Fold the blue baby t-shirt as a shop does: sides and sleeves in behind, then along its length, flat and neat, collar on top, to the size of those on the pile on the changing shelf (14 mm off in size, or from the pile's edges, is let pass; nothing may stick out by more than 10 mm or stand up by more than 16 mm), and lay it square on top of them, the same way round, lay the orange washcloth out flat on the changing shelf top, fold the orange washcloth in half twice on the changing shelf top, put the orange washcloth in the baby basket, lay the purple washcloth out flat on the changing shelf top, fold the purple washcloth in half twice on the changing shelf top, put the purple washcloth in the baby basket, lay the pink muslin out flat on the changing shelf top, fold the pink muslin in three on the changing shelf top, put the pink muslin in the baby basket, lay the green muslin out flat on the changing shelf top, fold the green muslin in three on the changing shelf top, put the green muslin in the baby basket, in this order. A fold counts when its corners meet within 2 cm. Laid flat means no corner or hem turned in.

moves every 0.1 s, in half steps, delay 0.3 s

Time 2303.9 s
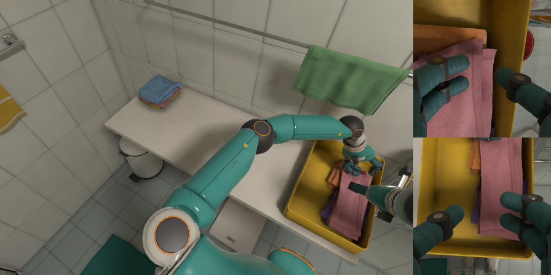C552 R607648316518583553588510454034t500474645i512525647m488525647e644580234 L636684351553583483571446455024t500521646i512480646m488480647e532624346

L498510501
L500508500
L502506499
L500504500
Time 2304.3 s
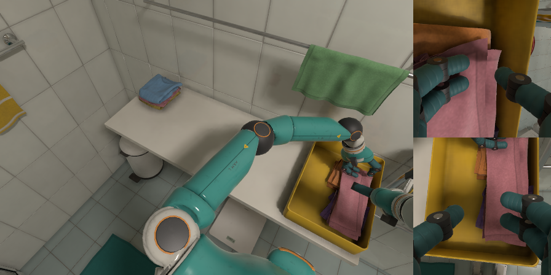C552 R607648316515581557589514456034t500474645i512525647m488525647e646582229 L635686352553583483571446455024t500521646i512480646m488480647e532625346

hold
hold
hold
L500502500
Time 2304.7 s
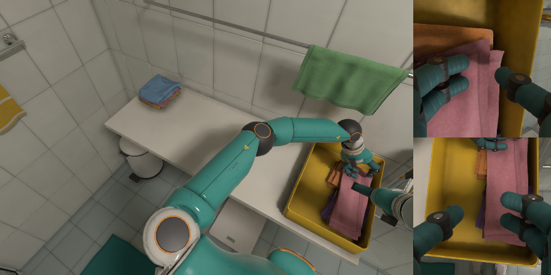C552 R607648316515581557589514456034t500474645i512525647m488525647e646582229 L636687351553583483571446455024t500521646i512480646m488480647e532626346

L500504500
L500506500
hold
L502502499
L503500498
L503500495
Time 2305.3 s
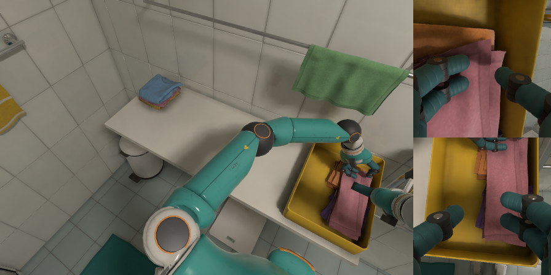C552 R607648316515581557589514456034t500474645i512525647m488525647e646582229 L636688352553583483571446455024t500521646i512480646m488480647e532626346

L505500493
L507500492
L507500492
hold
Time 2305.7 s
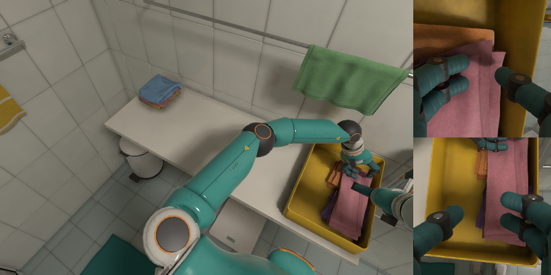C552 R607648316515581557589514456034t500474645i512525647m488525647e646582229 L636688351553583483571446455024t500521646i512480646m488480647e533626345

hold
hold
hold
L500498500
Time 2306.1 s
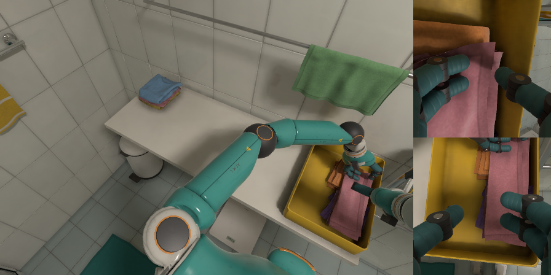C552 R607648316515581557589514456034t500474645i512525647m488525647e646582229 L637688350553583483571446455024t500521646i512480646m488480647e533626344

L500494500
L500494500
L500496500
L502498499
L503498498
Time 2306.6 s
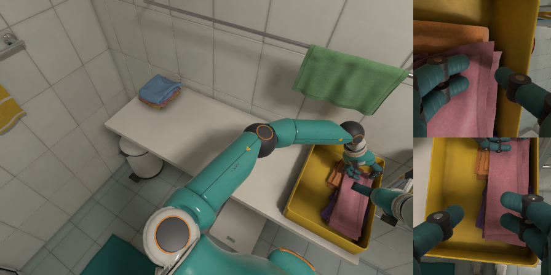C552 R607648316515581557589514456034t500474645i512525647m488525647e646582229 L637687350553583483571446455024t500521646i512480646m488480647e533626344

L503500495
L503500495
L505500493
L505500493
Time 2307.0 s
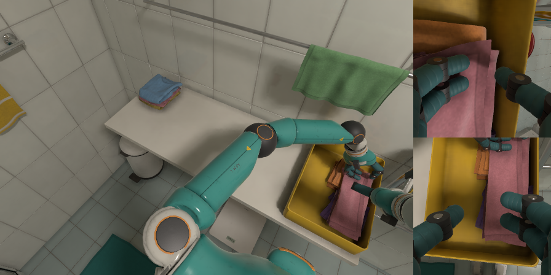C552 R607648316515581557589514456034t500474645i512525647m488525647e646582229 L637687349553583483571446455024t500521646i512480646m488480647e534626344

L503500495
hold
hold
hold
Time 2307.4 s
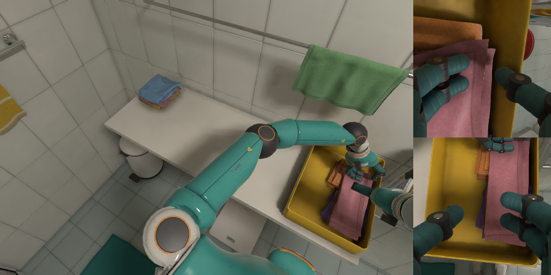C552 R607648316515581557589514456034t500474645i512525647m488525647e646582229 L638687348553583483571446455024t500521646i512480646m488480647e534626344

hold
L498504501t500499500i500501501m500501500
L498506501i500499501
Lt500495498i500502499m500503499
L497502500t500498500i500503500m500502500
L499502498t500497499i500503499m500502499
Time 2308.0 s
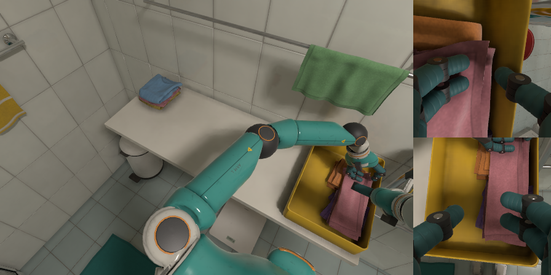C552 R607648316515581557589514456034t500474645i512525647m488525647e646582229 L638687348553583483571446455023t500520646i512480647m488480647e534626344

Lt500500501i500502500m500501500
L502502496t500497499i500502499m500502499
L502502496t500500501i500501500m500501500
L502502493t500498499i500502500m500501500
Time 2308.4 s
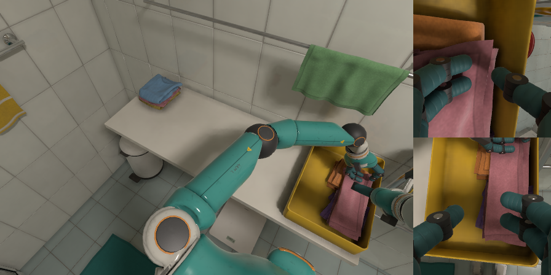C552 R607648316515581557589514456034t500474645i512525647m488525647e646582229 L638688348553583483571446455017t500517645i512483646m488483646e534626344

L502500493t500501501i500500501m500501501
hold
hold
hold
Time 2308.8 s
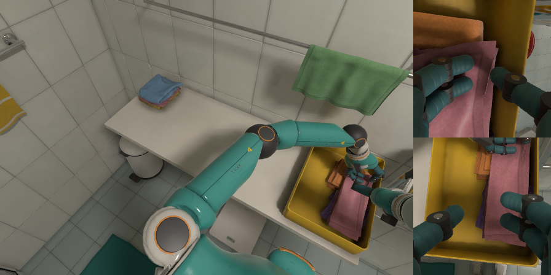C552 R607648316515581557589514456034t500474645i512525647m488525647e646582229 L638688347553583483571446455015t500516645i512484646m488484646e534626344

hold
L500496500
L500492500
L501486502
L497480502t500502500i500498500m500498500
L484470505e483472514
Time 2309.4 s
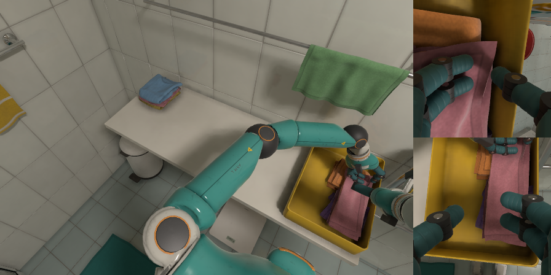C552 R607648316515581557589514456034t500474645i512525647m488525647e646582229 L638687346553583483571446455016t500517646i512484647m488484647e534626344

L468460508t500503500i500497500m500496500e466460525
L447446514t500503500e445452536
L436446516e433452541
L456462509
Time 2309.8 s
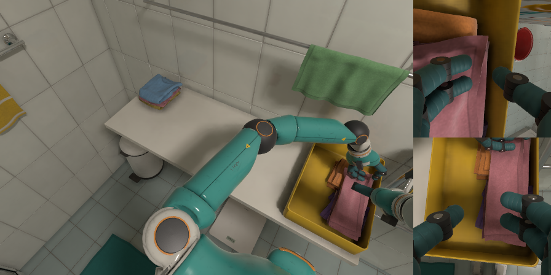C552 R607648316515581557589514456034t500474645i512525647m488525647e646582229 L635681348553583484571446455020t500519646i512482647m488482647e530620347

L484488502
hold
hold
hold
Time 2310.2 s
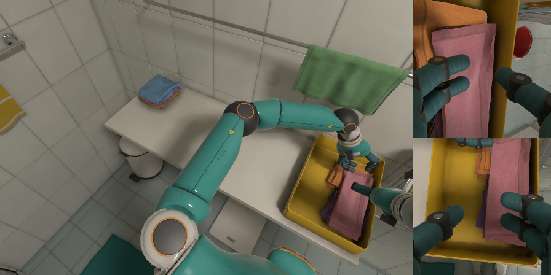C552 R607648316515581557589514456034t500474645i512525647m488525647e646582229 L626673350553583484571446455024t500521646i512480647m488480647e521613352

hold
L528526503t500498500i500501500m500501500
L553550506
L554558503t500495498i500504499m500504499
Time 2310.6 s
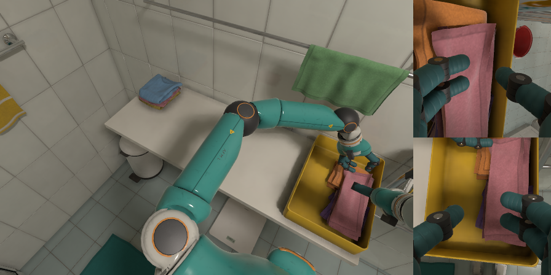C552 R607648316515581557589514456034t500474645i512525647m488525647e646582229 L626673350553583484571446455024t500521646i512480647m488480647e521613352

L539544504t500498500i500502500m500503500
L518530503t500496499i500503499m500502499
L506522501t500501500i500501500m500499500
L500518500t500501500m500501500
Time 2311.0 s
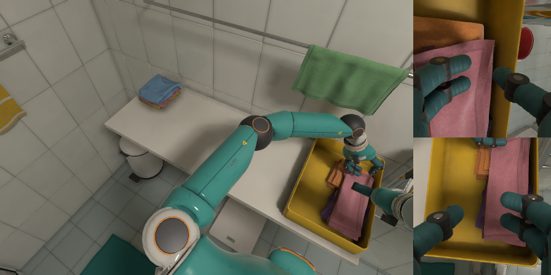C552 R607648316515581557589514456034t500474645i512525647m488525647e646582229 L635682351553583483571446455019t500518645i512482647m488482646e530621347

L502516499t500501500i500499500m500499500
L502508499t500496499i500502499m500502499
L500506500t500501500i500500501m500499500
L500502500t500497499i500503499m500502500
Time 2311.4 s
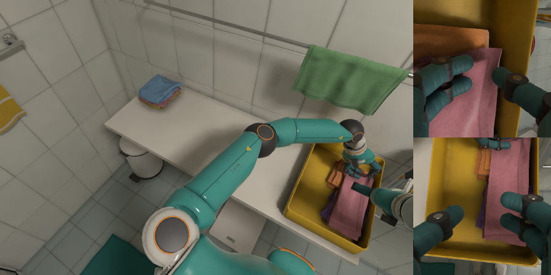C552 R607648316515581557589514456034t500474645i512525647m488525647e646582229 L637687351553583483571446455017t500518645i512484646m488483646e534626344

L502502499t500494498i500505498m500505499
L503500498t500492497i500507497m500506498
L502500496t500503501i500498501m500499501
L503500495
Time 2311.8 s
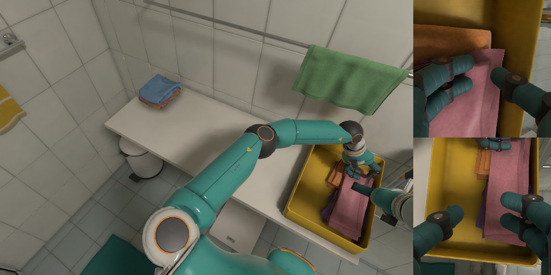C552 R607648316515581557589514456034t500474645i512525647m488525647e646582229 L637688351553583483571446455014t500516644i512485646m488484646e534626344

L503500495i500495502
L503500495t500502501
L503500495
L505500493
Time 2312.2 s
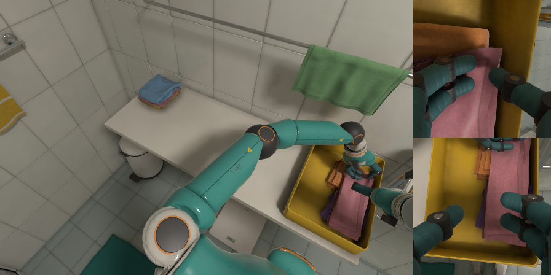C552 R607648316515581557589514456034t500474645i512525647m488525647e646582229 L638688350553583483571446455014t500516645i512486646m488485646e534626343

L505500493
hold
hold
hold
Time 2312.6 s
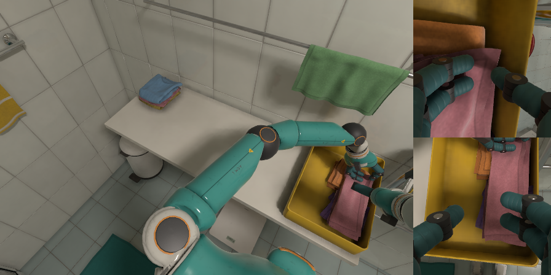C552 R607648316515581557589514456034t500474645i512525647m488525647e646582229 L639688348553583483571446455016t500517645i512484646m488485647e535626343

hold
L500500497i500501500m500501500
L502500496
L503500498t500496499i500503499m500503499
L505500496t500499500i500501500m500501500
L503500495t500497499i500502499m500503499
L502500496t500501500i500499500m500499500
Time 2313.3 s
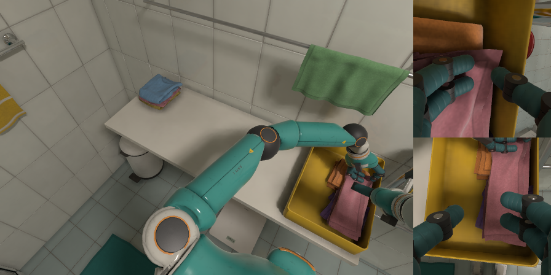C552 R607648316515581557589514456034t500474645i512525647m488525647e646582229 L639688348553583483571446455015t500517645i512485646m488485647e536626342

L502500496t500497499i500502499m500502499
Lt500495498i500504499m500504499
L502502499t500492497i500506498m500506498
L502502499
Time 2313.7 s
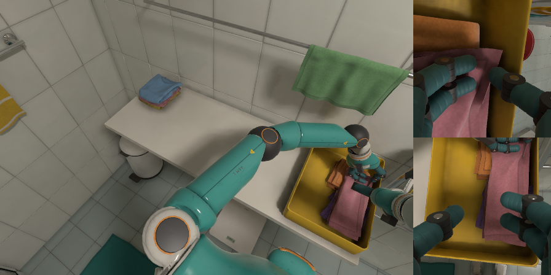C552 R607648316515581557589514456034t500474645i512525647m488525647e646582229 L640688347553583483571446455011t500515645i512486646m488487646e536626342

Lt500497500i500502500
Lt500501501i500500501m500500501
Lt500508503i500494502m500494502
Li500495502m500494502
